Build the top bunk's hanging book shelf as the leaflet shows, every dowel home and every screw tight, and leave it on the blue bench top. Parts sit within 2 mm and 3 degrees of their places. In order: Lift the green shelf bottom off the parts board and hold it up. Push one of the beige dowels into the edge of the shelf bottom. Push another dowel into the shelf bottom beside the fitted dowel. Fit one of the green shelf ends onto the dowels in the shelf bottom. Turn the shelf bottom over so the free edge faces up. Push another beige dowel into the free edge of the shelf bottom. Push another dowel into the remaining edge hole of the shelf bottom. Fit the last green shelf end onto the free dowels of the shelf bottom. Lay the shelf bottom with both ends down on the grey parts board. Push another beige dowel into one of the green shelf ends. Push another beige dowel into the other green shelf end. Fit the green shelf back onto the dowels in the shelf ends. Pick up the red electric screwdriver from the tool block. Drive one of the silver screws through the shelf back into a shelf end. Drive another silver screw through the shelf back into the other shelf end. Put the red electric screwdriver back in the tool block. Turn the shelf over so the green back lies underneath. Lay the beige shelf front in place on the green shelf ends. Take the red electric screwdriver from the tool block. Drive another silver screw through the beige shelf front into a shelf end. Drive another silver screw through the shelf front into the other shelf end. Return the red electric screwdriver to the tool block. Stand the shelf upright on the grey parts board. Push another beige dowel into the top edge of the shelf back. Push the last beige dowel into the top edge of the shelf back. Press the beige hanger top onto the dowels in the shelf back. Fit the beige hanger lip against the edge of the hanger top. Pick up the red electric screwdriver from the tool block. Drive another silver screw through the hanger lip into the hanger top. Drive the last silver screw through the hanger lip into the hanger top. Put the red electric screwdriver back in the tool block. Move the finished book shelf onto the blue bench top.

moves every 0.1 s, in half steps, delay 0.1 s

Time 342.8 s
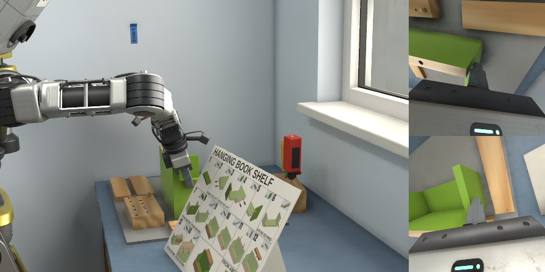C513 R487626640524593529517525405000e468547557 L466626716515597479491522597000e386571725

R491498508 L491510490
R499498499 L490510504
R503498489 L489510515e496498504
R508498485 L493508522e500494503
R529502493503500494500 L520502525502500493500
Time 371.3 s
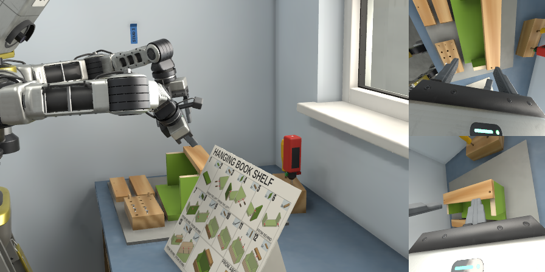C513 R491596648542570557529549418000e461545546 L475584664516598507597485482080e415547707

hold
hold
L500500500499500501500
hold
B500500501
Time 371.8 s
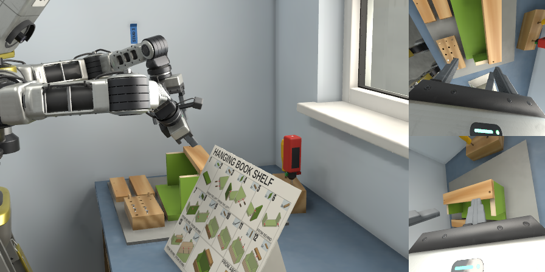C513 R491597648542570557529549418000e461545546 L474583663516599505597485480080e415547708

B500500507
B500500518
B500500532
R498500504 L500500503 B500500545
B500500555
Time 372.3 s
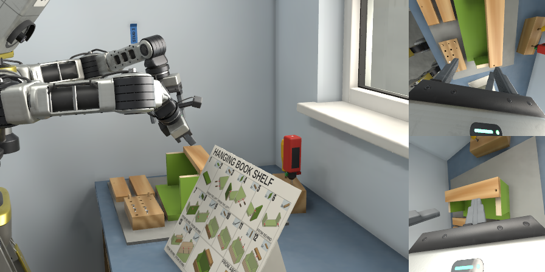C513 R489597657538570560535549420000e466545555 L470583670516599507598485487080e406547712

B500500563
R500500500500498500500 L499500501 B500500570
B500500575
R499500501 B500500576
B500500575
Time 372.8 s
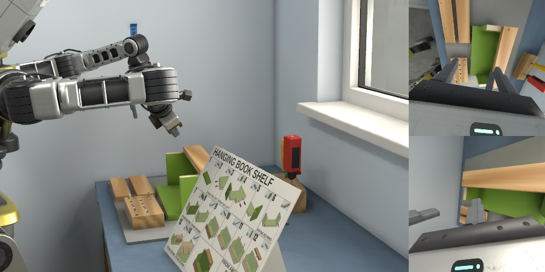C513 R472597689521570568555549432000e477545586 L451583697514599510598485512080e377547721

B500500571
B500500566
R501500499 B500500558
B500500548
L501500499 B500500536
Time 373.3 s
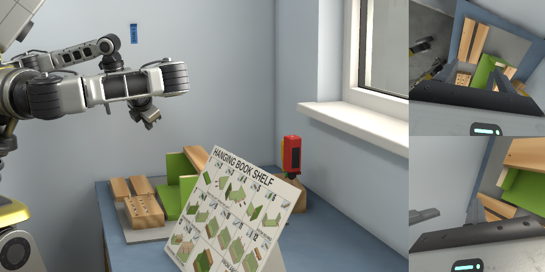C513 R449597714504570571570549448000e479545614 L427583717511599513592485536080e351547722

R501500499 B500500523
R503500497 B500500510
R503500497500502500500 L503500497
hold
hold
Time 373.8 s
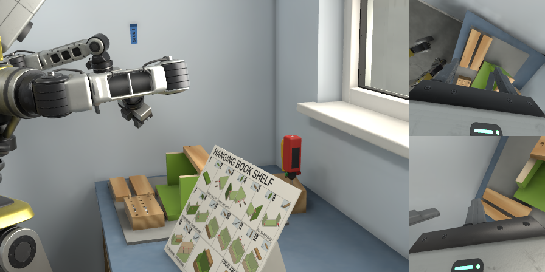C513 R444597719500570571572549451000e479545618 L421583720510599514590485541080e347547722

hold
R527500488499504496540
R558500474498510491540
R585498462496516487540
R601498456495518486540e518488446
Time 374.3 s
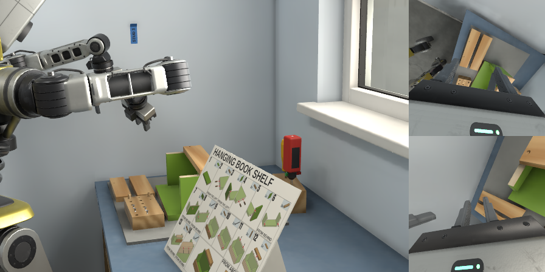C513 R452597715507571570571545447052e481545613 L421583720510599514590485541080e347547722

R608498452494518484500e515486445
R608498452494518484500e512490448
R607498451494518484500e509494451
R607498451494520484500e508498455
R607498451495520483500e506500456
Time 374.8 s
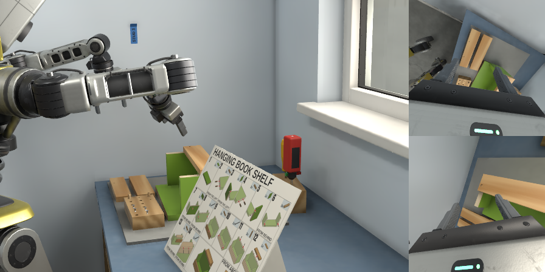C513 R480596702529572563567532433080e485543598 L421583720510599514590485541080e347547722

R607500451495520483500e504500461
R608498452494518484500
R608496452494518484500
R607496451494520484500
R605496449495520483500e500498476
